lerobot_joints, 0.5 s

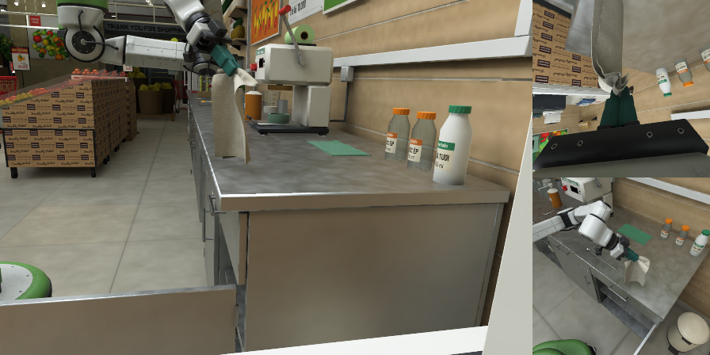R joints 39 83 63 110 -55 -88 -49, 326 -573 1096, -1 -73 -68, 100 -1 0, 4. Torso joints 360. Camera -418 -1153 1075, 82 52 -24, 55 -84 4
{"j1.pos": 38.8, "j2.pos": 83.1, "j3.pos": 63.4, "j4.pos": 110.2, "j5.pos": -54.8, "j6.pos": -88.0, "j7.pos": -48.5, "grip.pos": 4, "t1.pos": 360.0}

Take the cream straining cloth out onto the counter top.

{"j1.pos": 28.5, "j2.pos": 74.7, "j3.pos": 70.3, "j4.pos": 111.3, "j5.pos": -50.0, "j6.pos": -78.3, "j7.pos": -41.4, "grip.pos": 0, "t1.pos": 359.8}
